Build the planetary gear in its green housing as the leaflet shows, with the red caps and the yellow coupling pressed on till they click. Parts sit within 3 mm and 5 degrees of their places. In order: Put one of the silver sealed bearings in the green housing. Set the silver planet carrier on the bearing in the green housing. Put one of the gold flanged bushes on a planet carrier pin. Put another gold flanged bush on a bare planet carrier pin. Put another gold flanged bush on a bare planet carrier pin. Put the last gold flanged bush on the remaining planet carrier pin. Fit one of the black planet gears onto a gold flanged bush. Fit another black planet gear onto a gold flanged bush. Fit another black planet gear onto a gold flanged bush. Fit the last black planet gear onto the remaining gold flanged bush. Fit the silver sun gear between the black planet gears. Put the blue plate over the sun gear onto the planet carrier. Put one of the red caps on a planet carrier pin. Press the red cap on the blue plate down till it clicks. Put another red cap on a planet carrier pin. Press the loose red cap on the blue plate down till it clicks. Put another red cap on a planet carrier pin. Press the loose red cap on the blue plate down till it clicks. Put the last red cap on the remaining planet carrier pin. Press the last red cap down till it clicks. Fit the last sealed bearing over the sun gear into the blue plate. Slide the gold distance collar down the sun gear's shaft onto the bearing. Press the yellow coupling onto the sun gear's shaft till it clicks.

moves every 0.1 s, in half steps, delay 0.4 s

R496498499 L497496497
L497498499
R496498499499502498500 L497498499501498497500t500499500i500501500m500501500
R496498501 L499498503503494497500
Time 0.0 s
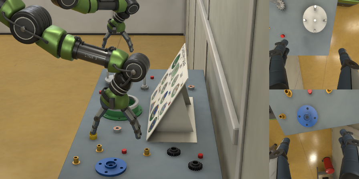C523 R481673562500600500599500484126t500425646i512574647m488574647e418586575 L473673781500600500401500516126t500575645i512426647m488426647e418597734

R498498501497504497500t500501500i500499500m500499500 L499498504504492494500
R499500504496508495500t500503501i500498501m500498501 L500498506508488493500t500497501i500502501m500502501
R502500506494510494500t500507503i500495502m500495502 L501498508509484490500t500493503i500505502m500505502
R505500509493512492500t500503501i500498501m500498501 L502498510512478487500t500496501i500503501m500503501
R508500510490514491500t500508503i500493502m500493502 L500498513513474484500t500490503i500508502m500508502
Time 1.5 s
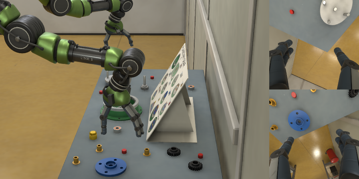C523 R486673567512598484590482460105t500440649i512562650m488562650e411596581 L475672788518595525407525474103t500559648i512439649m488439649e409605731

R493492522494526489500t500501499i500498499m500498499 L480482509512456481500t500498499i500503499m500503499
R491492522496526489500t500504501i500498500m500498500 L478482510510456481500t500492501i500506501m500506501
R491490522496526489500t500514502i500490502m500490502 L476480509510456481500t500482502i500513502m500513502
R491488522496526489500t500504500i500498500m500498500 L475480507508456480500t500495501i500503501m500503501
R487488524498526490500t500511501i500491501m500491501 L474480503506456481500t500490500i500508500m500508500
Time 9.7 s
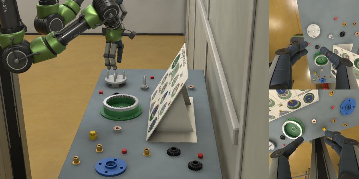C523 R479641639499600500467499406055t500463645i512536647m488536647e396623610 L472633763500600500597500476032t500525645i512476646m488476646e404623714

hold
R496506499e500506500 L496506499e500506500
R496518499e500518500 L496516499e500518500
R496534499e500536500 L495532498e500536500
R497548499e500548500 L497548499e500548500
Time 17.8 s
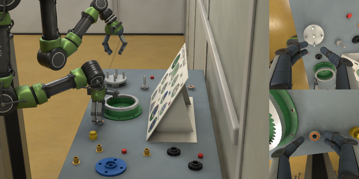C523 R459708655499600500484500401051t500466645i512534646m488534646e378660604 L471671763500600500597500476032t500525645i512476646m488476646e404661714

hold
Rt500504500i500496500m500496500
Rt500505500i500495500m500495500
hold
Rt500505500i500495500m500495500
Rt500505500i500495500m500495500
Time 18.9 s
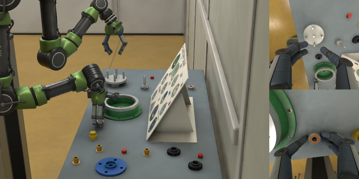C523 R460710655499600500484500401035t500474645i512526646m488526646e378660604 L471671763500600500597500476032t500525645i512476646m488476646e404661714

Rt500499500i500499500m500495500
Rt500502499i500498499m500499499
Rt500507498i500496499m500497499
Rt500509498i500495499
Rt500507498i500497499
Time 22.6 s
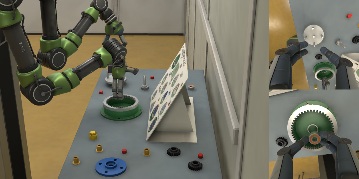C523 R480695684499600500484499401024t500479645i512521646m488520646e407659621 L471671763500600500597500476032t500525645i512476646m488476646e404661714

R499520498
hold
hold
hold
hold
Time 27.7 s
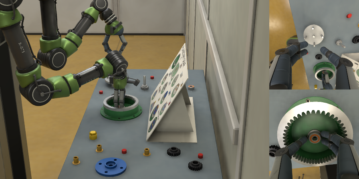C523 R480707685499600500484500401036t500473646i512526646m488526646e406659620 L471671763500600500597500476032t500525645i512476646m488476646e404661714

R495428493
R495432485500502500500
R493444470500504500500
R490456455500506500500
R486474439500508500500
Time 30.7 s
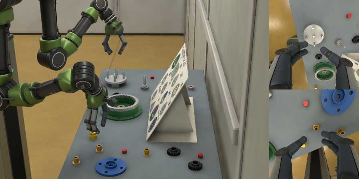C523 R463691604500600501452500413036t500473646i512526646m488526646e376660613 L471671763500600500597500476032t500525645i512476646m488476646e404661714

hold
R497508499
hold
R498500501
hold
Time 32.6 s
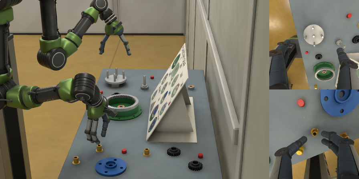C523 R463700603500600500451500413036t500473646i512526646m488526646e374660614 L471671763500600500597500476126t500573646i512429647m488429647e404661714

L498514501500514500500t500496500i500504500m500504500
L497520499500518500500t500493499i500507499m500507499
L499526498500524500500t500489500i500511500m500511500
L499532498500530500500t500489499i500511499m500511499
L499536498500532500500t500489500i500511500m500511500
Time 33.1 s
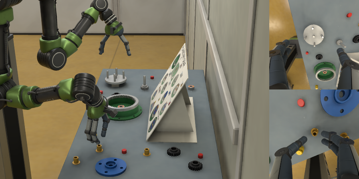C523 R463700603500600500451500413036t500473646i512526646m488526646e374660614 L471672763500600500596500473124t500571646i512430647m488430647e404661714

L497538499499534498500t500489500i500511500m500511500
L497538499499534498500t500488500i500512500m500512500
L497538499499536498500t500489500i500512500m500512500
L497536499500534500500t500489500i500512500m500512500
L497536499500534500500t500488500i500512500m500512500
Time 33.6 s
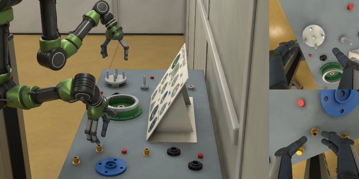C523 R463700603500600500451500413036t500473646i512526646m488526646e374660614 L471678763500600500589500455091t500554646i512447647m488447647e403661714

L497534499500530500500t500488500i500512500m500512500
L496530499500528500500t500488500i500512500m500512500
L496524499500524500500t500488500i500512500m500512500
L497520499500520500500t500487500i500512500m500512500
L497514499500516500500t500496499i500502499m500502499
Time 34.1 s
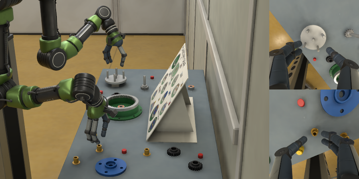C523 R463700603500600500451500413036t500473646i512526646m488526646e374660614 L471685762500600500577500437059t500539646i512462647m488462647e404661714

L500510500500512500500t500489497i500508498m500508498
Lt500496500i500504500m500504500
hold
Lt500500501i500503501m500503501
L497500499t500490497i500508498m500508498
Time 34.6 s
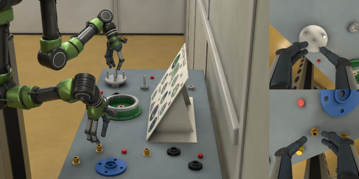C523 R463700603500600500451500413036t500473646i512526646m488526646e374660614 L471690762500600500567500425030t500523645i512476646m488476646e404661715

Lt500499500i500502500m500502500
hold
L498502501t500505502
L500510500
L500516500i500499500m500499500
L499522498
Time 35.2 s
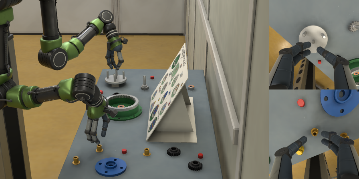C523 R463700603500600500451500413036t500473646i512526646m488526646e374660614 L471691762500600500565500424014t500515644i512484646m488484646e404661715

L499522498
L499522498
L499522498
L497522499
L498522501
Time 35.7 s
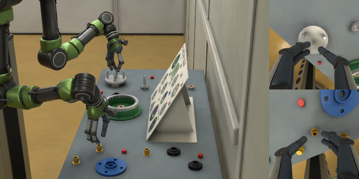C523 R463700603500600500451500413036t500473646i512526646m488526646e374660614 L471693762500600500565500424020t500519646i512482646m488482646e404661714

L498522501
L498522501
L497522499
L497520499
L498518501
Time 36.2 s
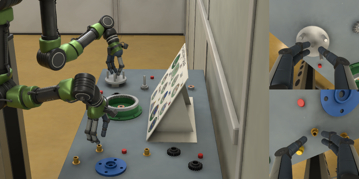C523 R463700603500600500451500413036t500473646i512526646m488526646e374660614 L471697762500600500565500424020t500519646i512482646m488482646e403661714

L498512501
hold
hold
hold
Lt500494500i500504500m500504500
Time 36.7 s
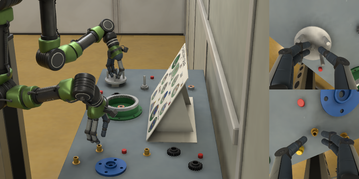C523 R463700603500600500451500413036t500473646i512526646m488526646e374660614 L471702762500600500565500424020t500519646i512482646m488482646e403661713

hold
Li500504500m500504500
L498502501t500494500i500505500m500505500
Lt500494500
Lt500494500i500505500m500505500
Lt500494500i500505500m500505500
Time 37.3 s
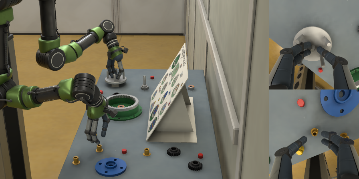C523 R463700603500600500451500413036t500473646i512526646m488526646e374660614 L471702762500600500565500424012t500514646i512485646m488486646e403661713

Lt500499500i500501500m500505500
Lm500505500
Lt500496498i500503499m500501499
Lt500492497i500506498m500502498
Lt500489495i500508497m500504497
Lt500490496m500505498
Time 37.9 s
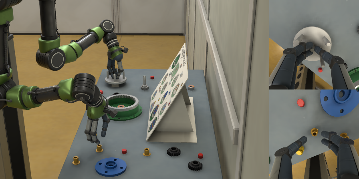C523 R463700603500600500451500413036t500473646i512526646m488526646e374660614 L471702762501600500565500424002t500509646i512489647m488491647e403661713

Lm500505498
L498500501m500505498
L498496501
L496490501
L496486501
L498482501
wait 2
R497500499
hold
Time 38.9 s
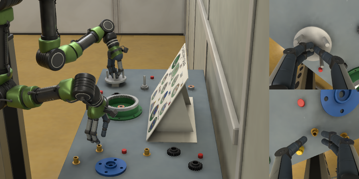C523 R463700603500600500451500413036t500473646i512526646m488526646e374660614 L471701762500600500565500424000t500507645i512490647m488493646e403661713

hold
L498494501503500501500
L499492498503500503500
L499488498506500506500
L501486496508500505500
L501480497509500507500
L501478497508500505500
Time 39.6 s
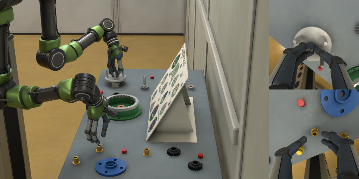C523 R463700603500600500451500413036t500473646i512526646m488526646e374660614 L471700762500600501565500424000t500506645i512490647m488493646e403661713

L499476498
L499476498
L497474499
L497474499
L497476499
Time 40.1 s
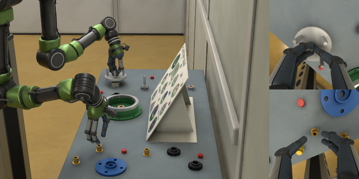C523 R463700603500600500451500413036t500473646i512526646m488526646e374660614 L472698762496600505565507425000t500506645i512490647m488493646e403661714

L497480499
L498486501
hold
hold
hold
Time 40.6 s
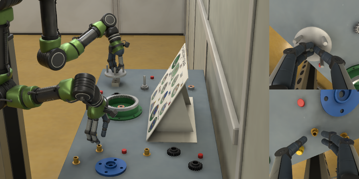C523 R463700603500600500451500413036t500473646i512526646m488526646e374660614 L472694762495600506565508425000t500506645i512490647m488493646e403661714

L498490494
L498484488
L499478479
L500474470
L503472461502502499500
L504472454
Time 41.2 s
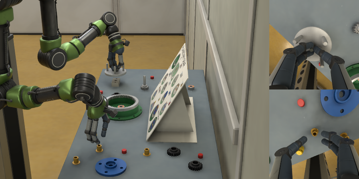C523 R463700603500600500451500413036t500473646i512526646m488526646e374660614 L472692762495600506565508425000t500506645i512490647m488493646e404661715

L506476451
L505482449500502500500
L505490445
L506492440
L507494431
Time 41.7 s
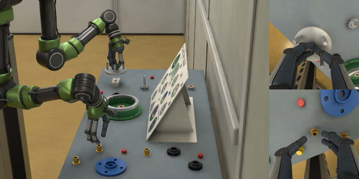C523 R463700603500600500451500413036t500473646i512526646m488526646e374660614 L473688755496600507565508424000t500506645i512490647m488493646e401661713

L506494423500502500500
L507494414
L509494407
L509494407499502498500
L508494410
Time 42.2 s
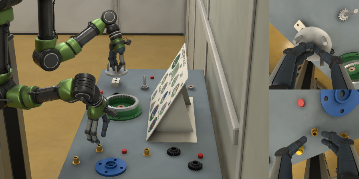C523 R463700603500600500451500413036t500473646i512526646m488526646e374660614 L474686744495600507564509424000t500506645i512490647m488493646e396660712

L506496413499502498500
L506496411
L508498410498502501500
L509496409
L509496409498502501500
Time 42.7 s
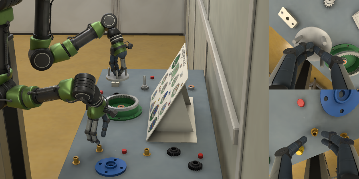C523 R463700603500600500451500413036t500473646i512526646m488526646e374660614 L476686728495600508563509423000t500506645i512490647m488493646e391659713

L509496407499502498500
L508496410
L507496414499502498500
L506496423
L506496430498502501500
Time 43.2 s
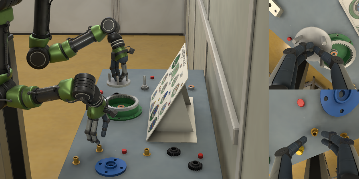C523 R463700603500600500451500413036t500473646i512526646m488526646e374660614 L478686708495600508562509422000t500506645i512490647m488493646e390659719

L506496436498502501500
L507498442
L506504451
L505512460
L500522472
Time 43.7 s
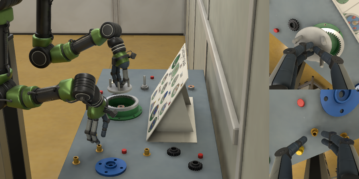C523 R463700603500600500451500413036t500473646i512526646m488526646e374660614 L480686692496600508561509421000t500506645i512490647m488493646e394660721

L496528482
L495532491
L497530497
L497524499
L500518500499502498500
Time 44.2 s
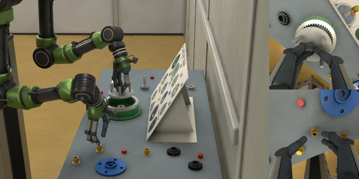C523 R463700603500600500451500413036t500473646i512526646m488526646e374660614 L481688684495600508561509421000t500506645i512490647m488493646e397660722

hold
hold
hold
hold
L497500499503500501500
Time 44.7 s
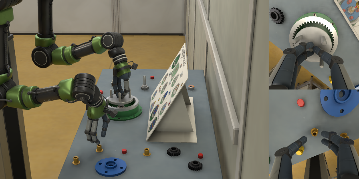C523 R463700603500600500451500413036t500473646i512526646m488526646e374660614 L481694683495600507561509421000t500506645i512490647m488493646e395660722

L497502499503500503500
L497502499506502504500
L498502501506502506500
L498502501
L498504501503502503500
L498506501
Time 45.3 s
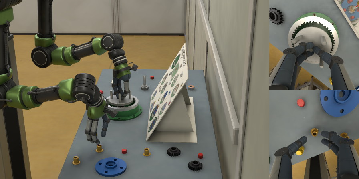C523 R463700603500600500451500413036t500473646i512526646m488526646e374660614 L481695683495600508560510421000t500505645i512490647m488494646e396660722

L498506501
L498504501
hold
hold
L497498499
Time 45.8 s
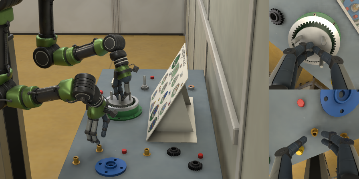C523 R463700603500600500451500413036t500473646i512526646m488526646e374660614 L481696683493599511559513420000t500505645i512490647m488494646e397660722

hold
hold
L498500501
L498504501501500502500
L498506501
L498506501
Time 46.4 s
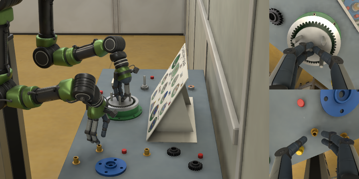C523 R463700603500600500451500413036t500473646i512526646m488526646e374660614 L481697683493599511559513420000t500505645i512490647m488494646e397660722

L497506499
L496508499502502499500
L496508499
L498510501
L500508500
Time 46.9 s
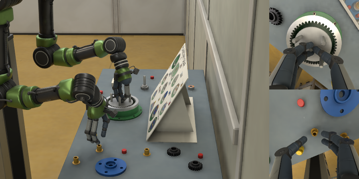C523 R463700603500600500451500413036t500473646i512526646m488526646e374660614 L481699683492599511558514420000t500505645i512490647m488494646e397660722

L500508500
hold
hold
hold
L498502501t500495498i500506498m500503499
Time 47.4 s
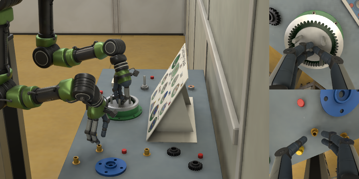C523 R463700603500600500451500413036t500473646i512526646m488526646e374660614 L481701683492599512558514420000t500505645i512490647m488494646e397660722

Lt500500499i500502499m500499500
Lt500507501i500498500m500495501
Lt500509501i500497500m500493501
Lt500509501i500497500m500493501
Lt500509502m500493502
Lt500508502i500498500m500494502
L496502501t500508502i500498500m500494502
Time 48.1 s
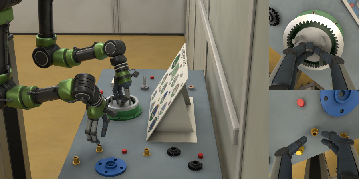C523 R463700603500600500451500413036t500473646i512526646m488526646e374660614 L481701683492599512558514420001t500508644i512489647m488492645e397660722

L496500501t500512502i500494500m500490501
Lt500512502i500494500
L498498501t500511501i500496500m500498499
L498496501i500499500m500502499
L498492501i500501500
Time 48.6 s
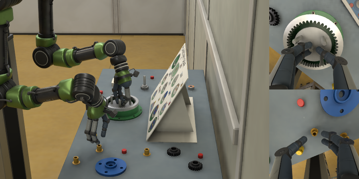C523 R463700603500600500451500413036t500473646i512526646m488526646e374660614 L481701683493599512558514420013t500515645i512486647m488484647e397660722

L498484501t500502501m500502500
L498476501t500500501
L498464501t500495500
L498456501t500494499
L498454501t500495499
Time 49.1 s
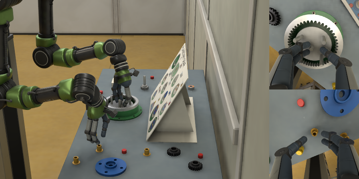C523 R463700603500600500451500413036t500473646i512526646m488526646e374660614 L481700683492599512558514420025t500525646i512483647m488483646e397660722

L497454503497500499500i500499500m500499500
L499456509494500496500t500499500
L499460515489500493500t500501500i500498500m500498500
L498462518486500492500
L498466518486498490500t500502500i500498500m500498500
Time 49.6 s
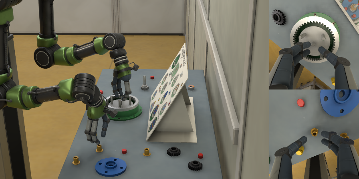C523 R463700603500600500451500413036t500473646i512526646m488526646e374660614 L481693683493599512558514420019t500519645i512483647m488483647e398661722

L499470515488498491500m500499500
L500476513489500493500m500499500
L500482511492500495500
L498488507
hold
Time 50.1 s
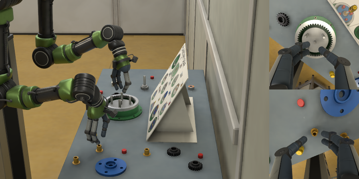C523 R463700603500600500451500413036t500473646i512526646m488526646e374660614 L481686685497600504559505419023t500520645i512481647m488481647e397660722

L498496501
hold
hold
L501498508
L504498518t500501500i500499500m500499500
